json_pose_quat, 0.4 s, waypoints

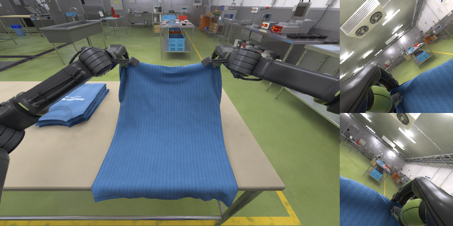R 684 -198 1048, 65 0 -76, 76 0 65, 0, tips 16 46 121, 23 59 126, 4 58 125, -13 52 122, -28 54 110. L 686 193 1048, 65 0 -76, -76 1 -65, 0, tips 17 -46 121, 19 -62 126, 5 -57 125, -12 -53 122, -28 -56 109. Base. Head 0 40. Camera 108 0 1253, 76 0 -64, 0 -100 0
{"right": {"position": [0.684, -0.198, 1.048], "rotation": [0.246, 0.664, 0.662, 0.246], "gripper": 0.000, "thumb": [0.016, 0.046, 0.121], "index": [0.023, 0.059, 0.126], "middle": [0.004, 0.058, 0.125], "ring": [-0.013, 0.052, 0.122], "little": [-0.028, 0.054, 0.110]}, "left": {"position": [0.686, 0.193, 1.048], "rotation": [0.247, -0.661, 0.665, -0.244], "gripper": 0.000, "thumb": [0.017, -0.046, 0.121], "index": [0.019, -0.062, 0.126], "middle": [0.005, -0.057, 0.125], "ring": [-0.012, -0.053, 0.122], "little": [-0.028, -0.056, 0.109]}, "base": [0.000, 0.000, 0.000], "head": [-0.001, 0.698]}

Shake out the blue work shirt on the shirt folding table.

{"right": {"position": [0.750, -0.199, 1.026], "rotation": [0.258, 0.659, 0.658, 0.257], "thumb": [0.019, 0.069, 0.109], "index": [0.020, 0.040, 0.118], "middle": [0.004, 0.050, 0.122]}, "left": {"position": [0.751, 0.192, 1.025], "rotation": [0.257, -0.657, 0.662, -0.255], "thumb": [0.019, -0.068, 0.110], "index": [0.020, -0.043, 0.118], "middle": [0.004, -0.051, 0.122], "ring": [-0.012, -0.054, 0.122]}}
